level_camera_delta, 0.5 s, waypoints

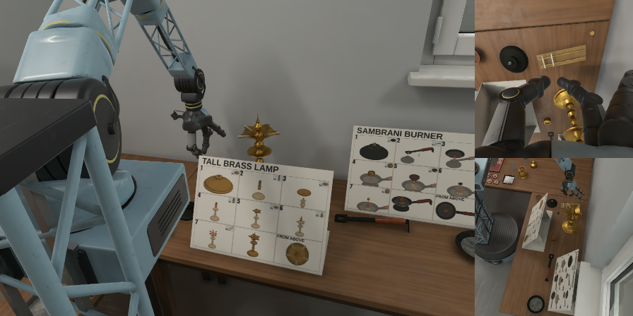R -183 624 1143, 2 100 2, 44 -2 90, 12, tips 0 -19 176, 30 125 157, 0 16 178, -30 125 157. Camera 805, -4 50 86, 100 7 0

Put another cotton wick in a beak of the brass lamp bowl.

R500626500503471499501t500500500i500500500m500499499r500500501
